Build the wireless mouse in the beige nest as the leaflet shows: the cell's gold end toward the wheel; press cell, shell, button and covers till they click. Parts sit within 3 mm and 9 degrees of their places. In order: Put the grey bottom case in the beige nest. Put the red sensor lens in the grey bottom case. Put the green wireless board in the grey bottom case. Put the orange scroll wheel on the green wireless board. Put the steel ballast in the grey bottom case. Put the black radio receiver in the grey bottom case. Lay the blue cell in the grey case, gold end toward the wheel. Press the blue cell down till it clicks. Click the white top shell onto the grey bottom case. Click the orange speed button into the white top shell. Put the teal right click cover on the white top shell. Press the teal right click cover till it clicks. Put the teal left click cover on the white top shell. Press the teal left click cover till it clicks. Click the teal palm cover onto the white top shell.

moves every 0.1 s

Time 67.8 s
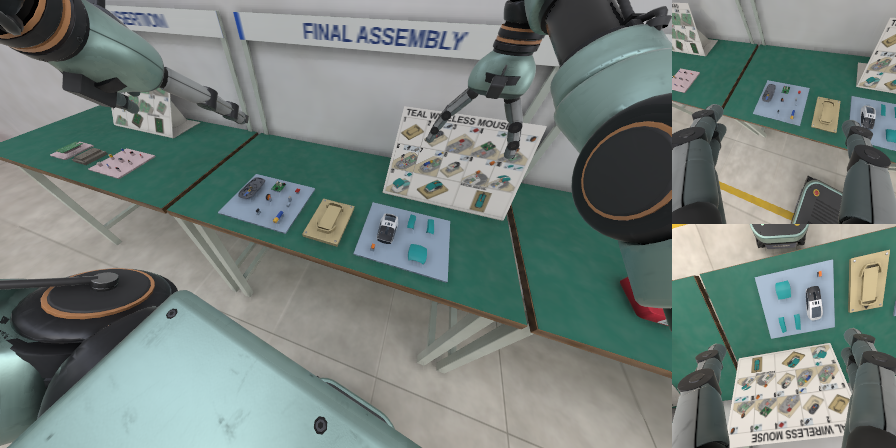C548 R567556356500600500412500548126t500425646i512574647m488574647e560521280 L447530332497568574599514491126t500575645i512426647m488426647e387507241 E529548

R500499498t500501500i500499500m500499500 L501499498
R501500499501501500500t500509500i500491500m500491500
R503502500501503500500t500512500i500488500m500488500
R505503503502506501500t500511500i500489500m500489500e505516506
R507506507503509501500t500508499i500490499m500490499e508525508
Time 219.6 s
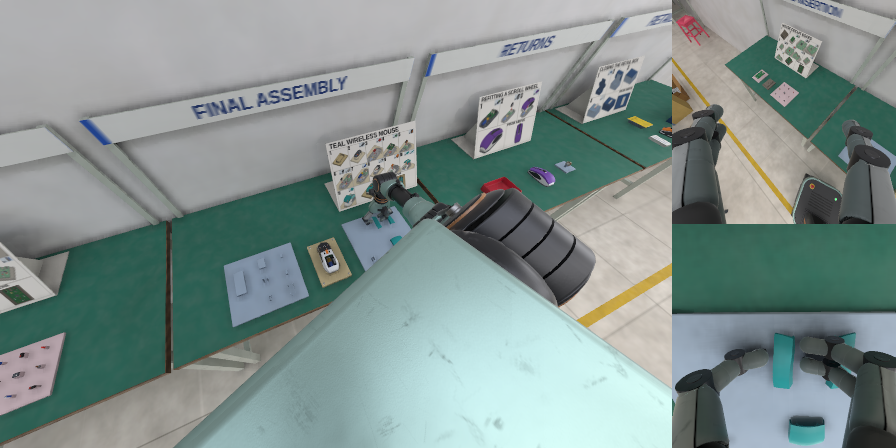C556 R543703392500600499590500543030t500476630i512523630m488523630e562611323 L387528217430568522541514590126t500575645i512426647m488426647e451504130 E458556

R500499499
Rt500503500i500496500m500496500
Ri500495500m500495500
Rt500503500
Rt500503500i500495500m500495500
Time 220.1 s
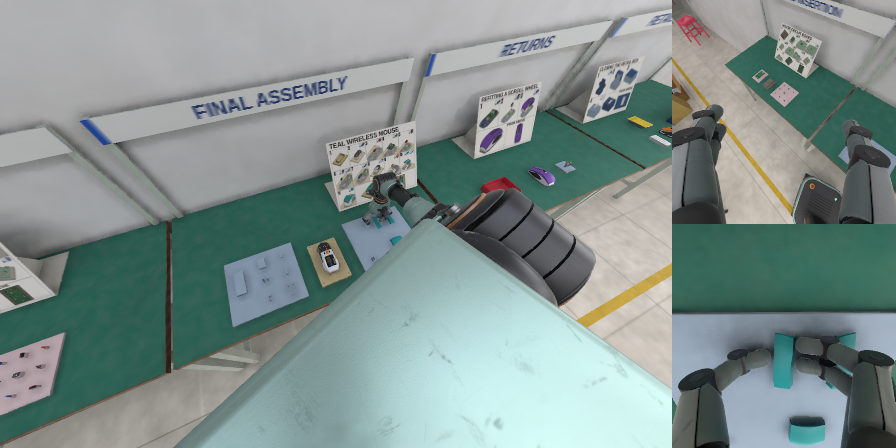C556 R543703392500600499590500543023t500479630i512519630m488519630e562611323 L387528217430568522541514590126t500575645i512426647m488426647e451504130 E458556

Rt500503500i500495500m500495500
Rt500503500i500495500m500495500
Rt500504500i500495500m500495500
Rt500499500i500499500m500495500
Rt500501498i500499499m500499499
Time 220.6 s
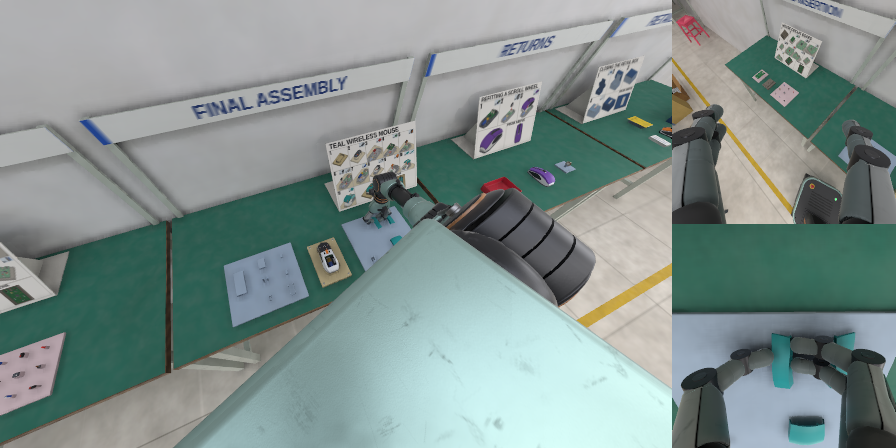C556 R543703392500600499590500543016t500480630i512514631m488514631e562611323 L387528217430568522541514590126t500575645i512426647m488426647e451504130 E458556

R500498499t500503497i500498498m500499498
R500491499
R500482500t500504499i500497499m500498499
R501474499m500498500
R500468499
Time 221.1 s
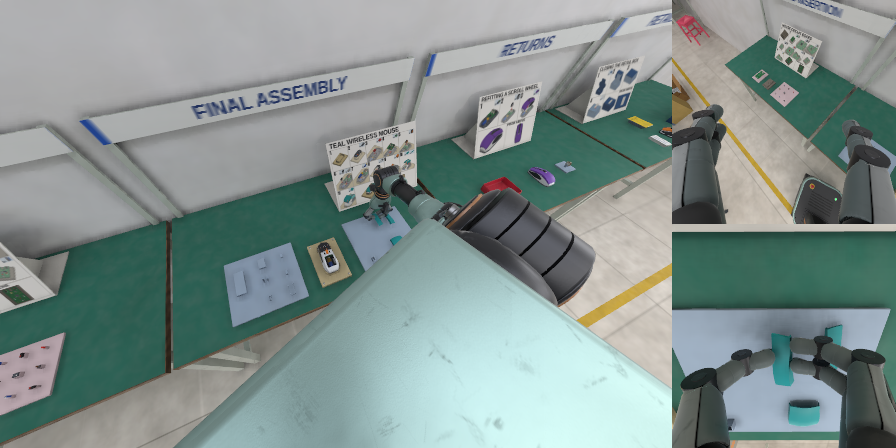C556 R543695392500600500590500543014t500482629i512514630m488513630e567610322 L387528217430568522541514590126t500575645i512426647m488426647e451504130 E458556

R498466497499501500500i500497499m500497499
R493466495498501501500t500503499
R482472487495501504500i500497499
R471480479492501506500
R462490473489501506500
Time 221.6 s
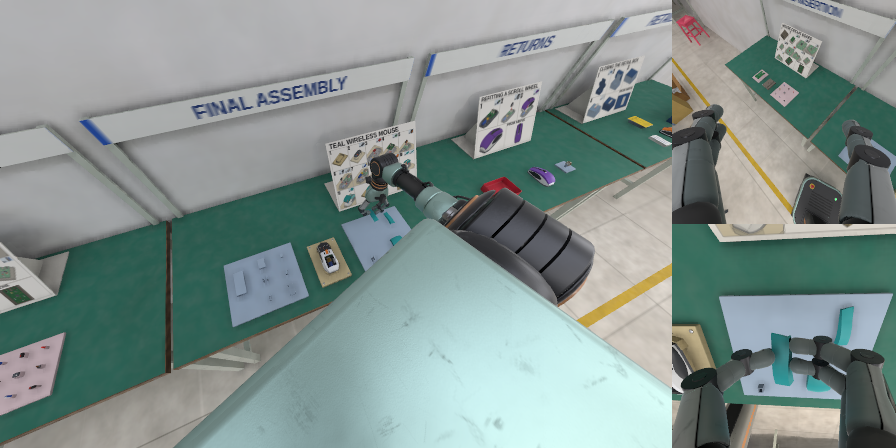C556 R536681387496600493591507541014t500482630i512513630m488513630e573607321 L387528217430568522541514590126t500575645i512426647m488426647e451504130 E458556

R457496470488501507500
R456499469488501508500
R456500468488501508500
R456500468488502508500
R457500469488502508500
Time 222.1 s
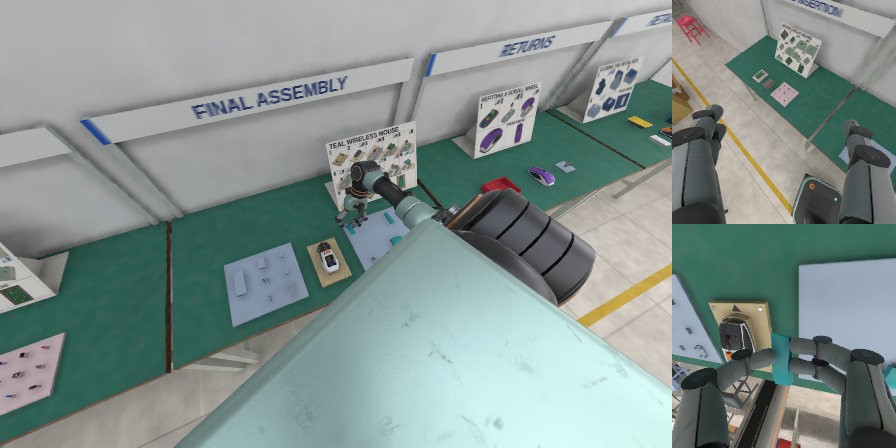C556 R510681369480594470589529534014t500482630i512513630m488513630e563614319 L387528217430568522541514590126t500575645i512426647m488426647e451504130 E458556

R457500469488502508500
R459502470488501507500
R466509476490501506500
R475516482493501505500
R488517490
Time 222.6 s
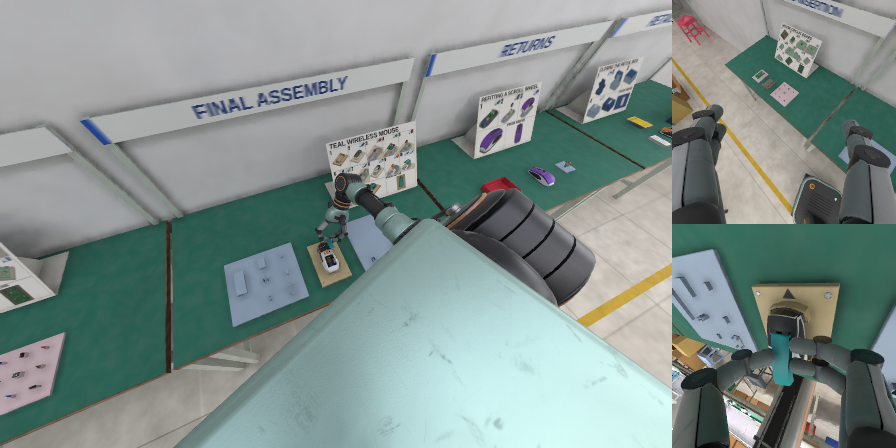C556 R492686356470584455586544526014t500482630i512513630m488513630e550619316 L387528217430568522541514590126t500575645i512426647m488426647e452504130 E458556

R497514496499500501500
R501507500
R501502499
hold
R501499499
hold
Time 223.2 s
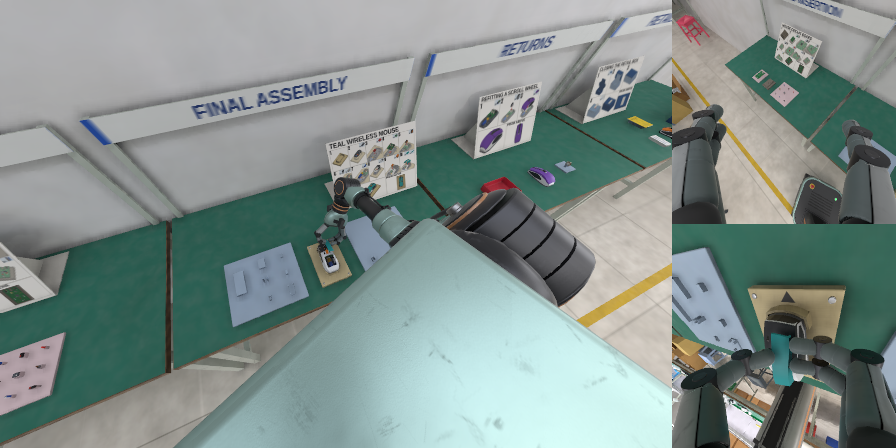C556 R492688356470584455586545526014t500482630i512513630m488513630e548619315 L387528217430568522541514590126t500575645i512426647m488426647e451504130 E458556

Rt500504498i500498500m500498500
hold
hold
R501504500501501500500
R502509500501502501500
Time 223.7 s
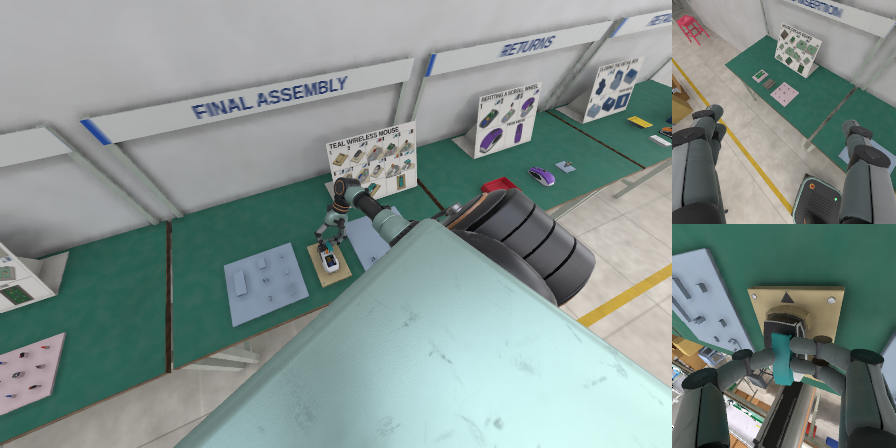C556 R492689356470584456586544526014t500483629i512514631m488513631e548619315 L387528217430568522541514590126t500575645i512426647m488426647e451504130 E458556

R501509500
R501506500
R500503499
R500501499
hold
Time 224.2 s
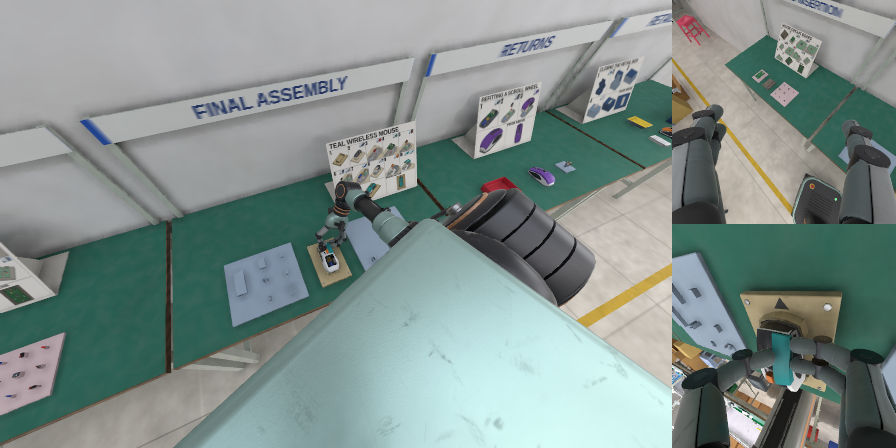C556 R492692356468584456586545525014t500483629i512514631m488513631e547619315 L387528217430568522541514590126t500575645i512426647m488426647e451504130 E458556

hold
hold
Rt500502499i500498499m500498499
Rt500500499i500499500m500499500
Rt500498500i500502500m500502500
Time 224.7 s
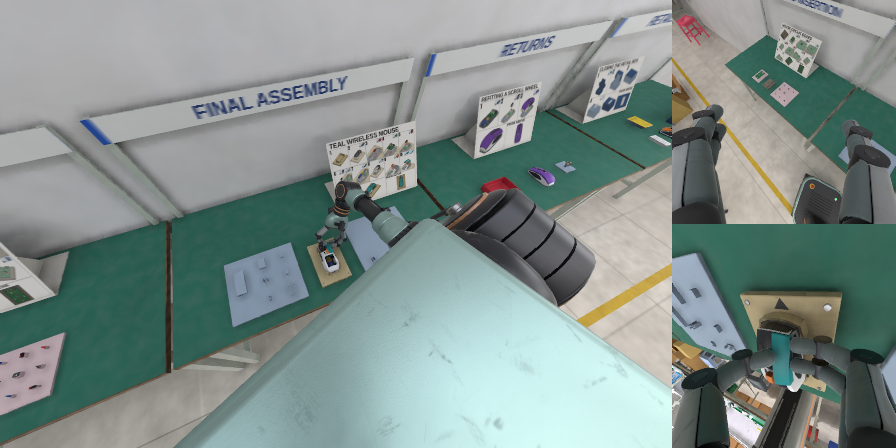C556 R492692356468584456586545525014t500482629i512513631m488513631e547619315 L387528217430568522541514590126t500575645i512426647m488426647e451504130 E458556

Rt500497500i500503500m500503500
Rt500496500i500505500m500505500
Rt500495500i500508500m500508500
hold
Rt500498500
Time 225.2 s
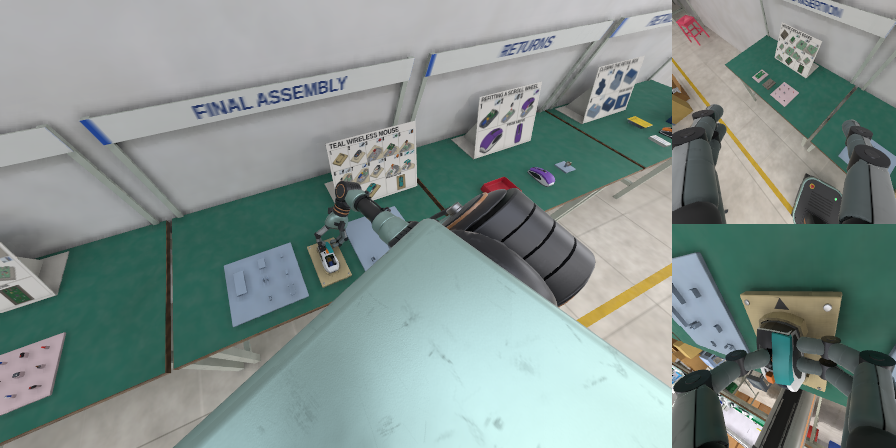C556 R492692356468584456586545525027t500477629i512521631m488521631e547619315 L387528217430568522541514590126t500575645i512426647m488426647e451504130 E458556

hold
hold
Ri500500499
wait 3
R501493499
R501487499t500504500i500496500m500495499
R501489496t500505500i500495500
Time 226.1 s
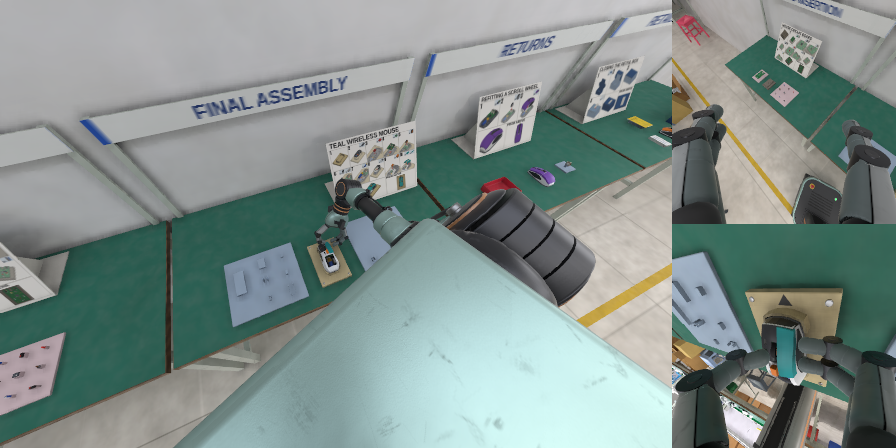C556 R492689356468584457586545525025t500478629i512521630m488521631e549619315 L387528217430568522541514590126t500575645i512426647m488426647e451504130 E458556

R502495494m500494499
R502502494t500503500i500495500m500495500
R501506497t500502500i500495500m500495500
R500508498t500502500m500495500
R500507500t500503500i500495500m500495500
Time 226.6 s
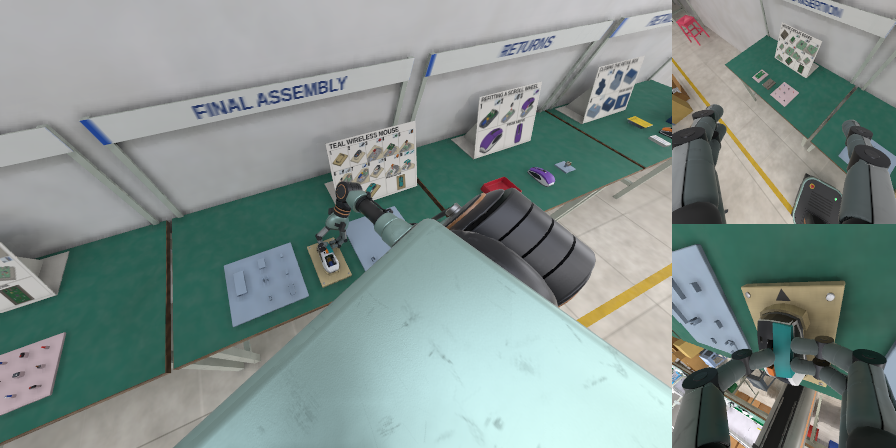C556 R492691354468584456586545525015t500482629i512515630m488514630e549620314 L387528217430568522541514590126t500575645i512426647m488426647e451504130 E458556

R500505499t500504500i500500501m500498500
Rm500501500
Rt500504500i500501500
Rt500504500
Rt500505500
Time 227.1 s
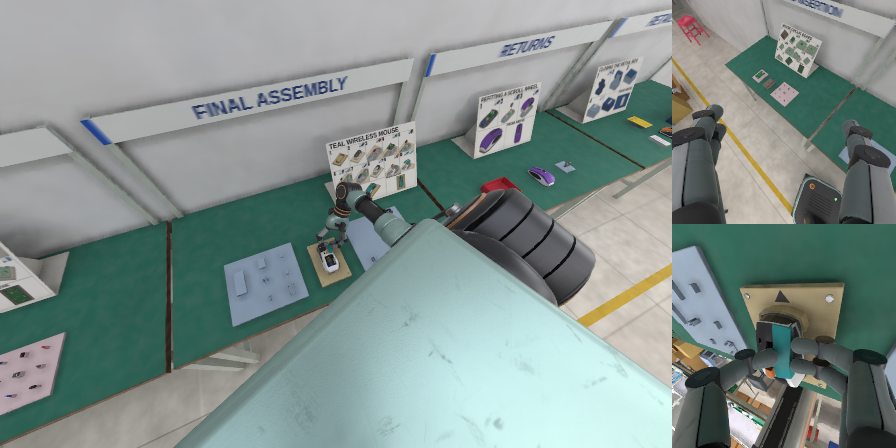C556 R492692355468584457586545525012t500486629i512515630m488514630e549620314 L387528217430568522541514590126t500575645i512426647m488426647e451504130 E458556

hold
Ri500500501
R500501499t500504500
R500500499t500493500i500503500m500504500
Rt500487501i500508500m500509500
Rt500484501i500508500
Ri500505500m500505500
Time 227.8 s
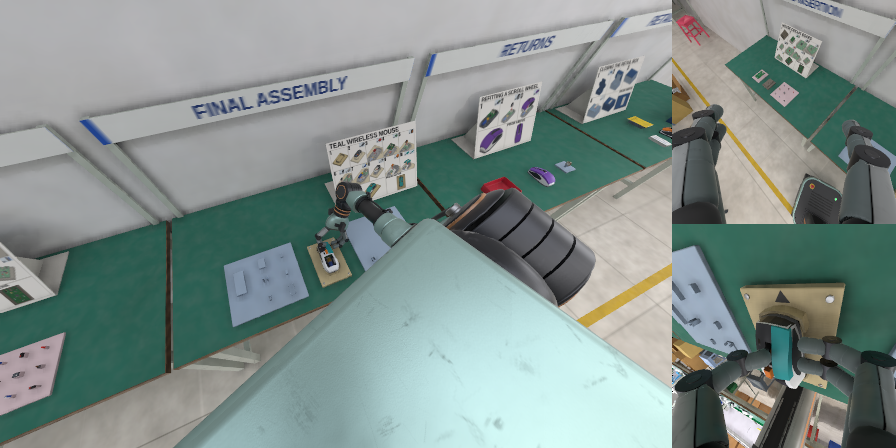C556 R492692354468584456586545525028t500477629i512522631m488522630e549620313 L387528217430568522541514590126t500575645i512426647m488426647e451504130 E458556

Ri500501500
hold
Rt500502500
Rt500504500
hold
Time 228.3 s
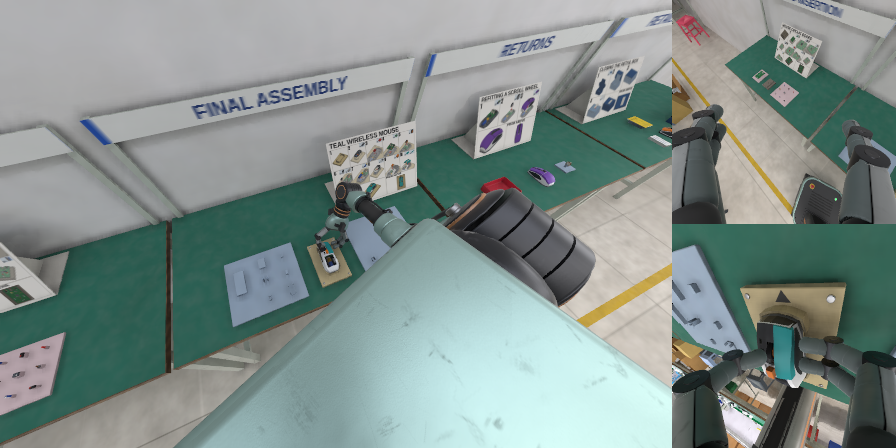C556 R492692354468584456586545525031t500475630i512522631m488522631e549620313 L387528217430568522541514590126t500575645i512426647m488426647e451504130 E458556

Rt500503500
hold
R501498499
R501491499
R502482500500499500500t500499500i500501500m500501500
R507476504502491500500
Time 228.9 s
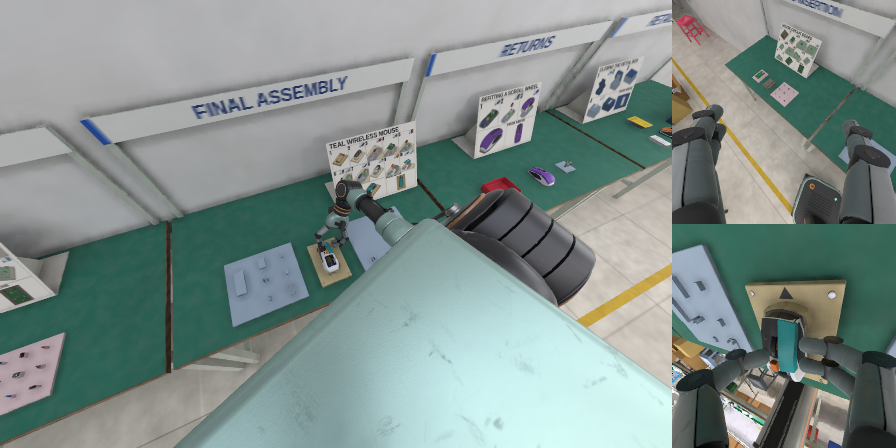C556 R492688354469584456586545525029t500477630i512522631m488522631e551620313 L387528217430568522541514590126t500575645i512426647m488426647e451504130 E458556

R513474508504482501500
R519481514505473501500
R523491517506466501500
R526497518507463501500
R526499517508463501500
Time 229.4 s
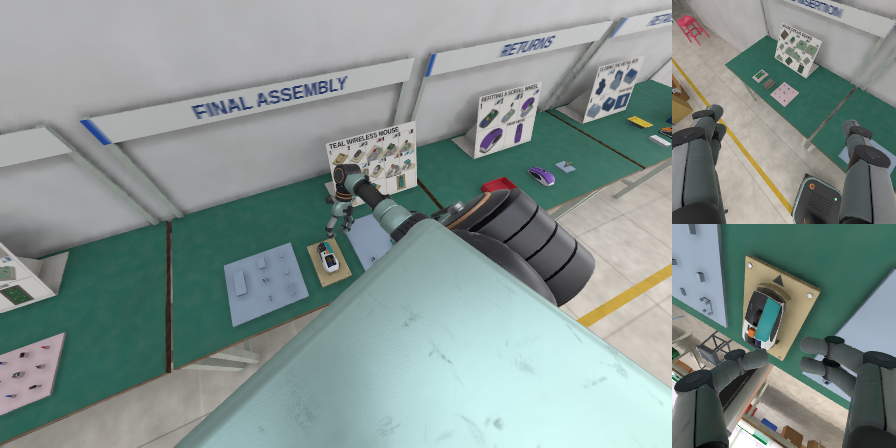C556 R503681362490589455561542568030t500476630i512523631m488523631e548616320 L387528217430568522541514590126t500575645i512426647m488426647e451504130 E458556

R526499516508463501500
R525498516508463501500
R525498516507463501500
R527499517507462501500
R527500517507462502500
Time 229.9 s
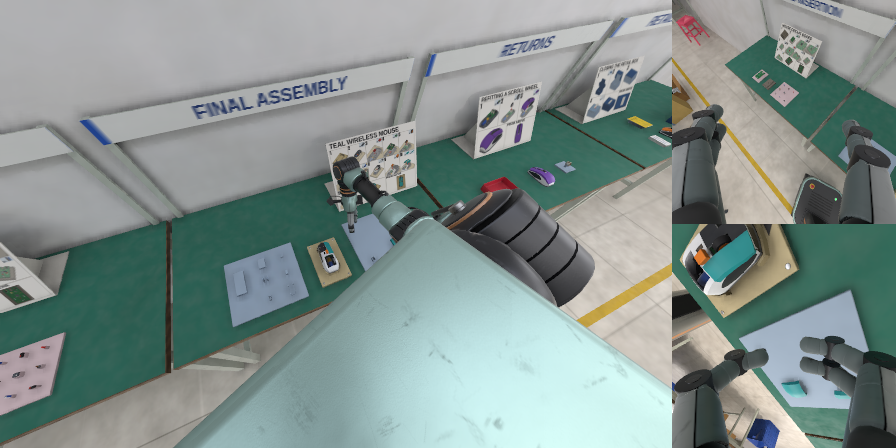C556 R517681371515594469501531595030t500476630i512523631m488523631e548616321 L387528217430568522541514590126t500575645i512426647m488426647e451504130 E458556

R526499516506463503500
R527499515504463504500
R528499516503463505500
R528499517501462507500
R527499517500463508500
